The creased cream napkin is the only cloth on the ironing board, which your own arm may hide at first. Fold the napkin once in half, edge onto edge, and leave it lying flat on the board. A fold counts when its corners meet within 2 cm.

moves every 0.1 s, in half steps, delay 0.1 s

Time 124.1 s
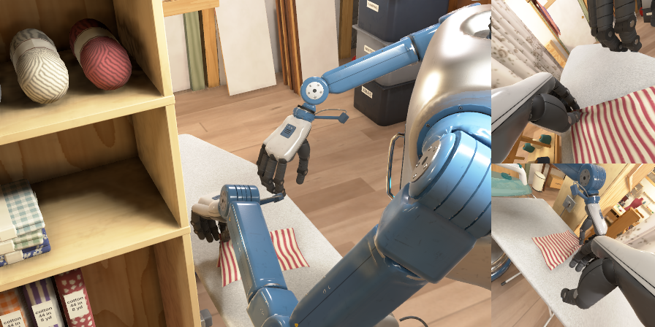C533 R520755619500600500427500432060t521526676i530607678m505607678r482607673l461610655e641653648 L471772585494599513546515412000t523439674i529419678m505422676r483425672l461421655e512721441

L480518532512514504500
L482518528512512504500
L485516524509510504500
L491512515507508503500l500501500
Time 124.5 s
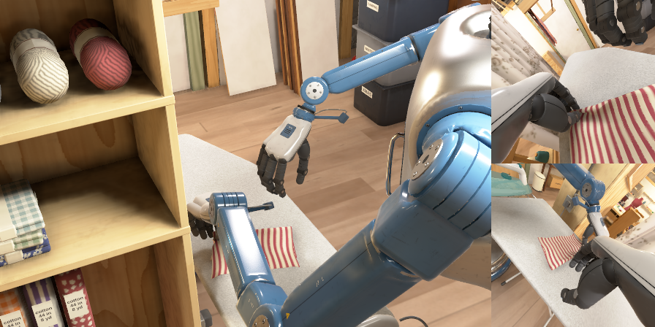C533 R520755619500600500427500432060t521526676i530607678m505607678r482607673l461610655e641653648 L467776592492598520537521409000t523439674i529419678m505422677r483425672l461421655e508718445

L494506509507506503500
L497502502
L499500498
hold
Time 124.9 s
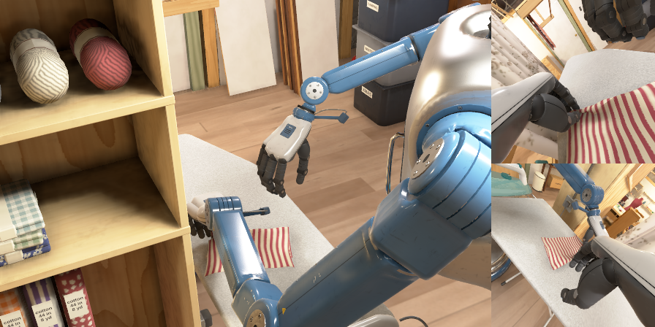C533 R520755619500600500427500432060t521526676i530607678m505607678r482607673l461610655e641653648 L465778595492597523533524409000t522439674i529419678m505422677r483425672l461422655e506716446

hold
hold
hold
hold
